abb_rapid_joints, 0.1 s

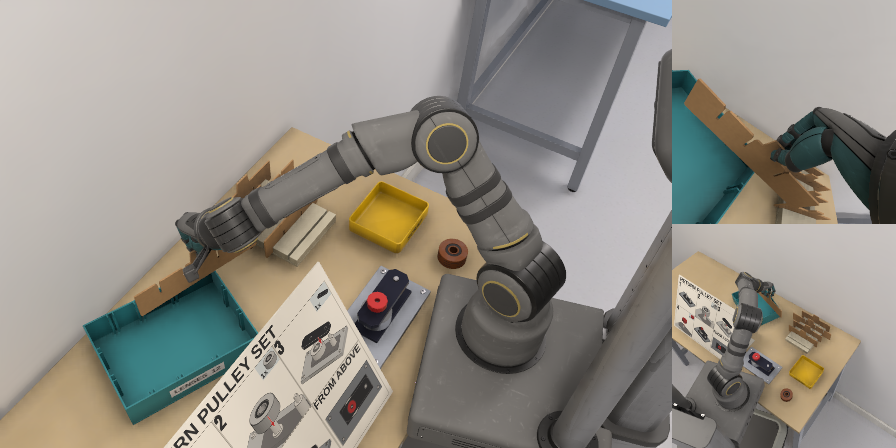R joints 27 34 52 97 -78 57 90, 576 33 1033, 5 -9 -99, 84 -53 9, 0, tips 13 33 104, 17 42 105, 2 43 104. Torso joints 594. Base. Camera 169 670 1981, 16 -62 -77, -96 -27 1
MoveAbsJ [27.4,33.9,51.9,96.9,-77.7,56.9,89.7], vmax, fine, tool0;
g_MoveTo 0.0;
Set_thumb [12.6,33.3,103.6];
Set_index [17.4,42.4,105.2];
Set_middle [1.9,43.1,104.5];
Set_torso [594.1];
Set_base [0.0,0.0,0.0];

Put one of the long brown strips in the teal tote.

MoveAbsJ [17.4,40.6,49.7,87.1,-80.6,64.1,92.9], vmax, fine, tool0;
Set_thumb [16.1,60.4,89.6];
Set_index [15.4,21.7,94.1];
Set_middle [3.7,35.1,100.1];
Set_base [0.2,0.0,0.0];
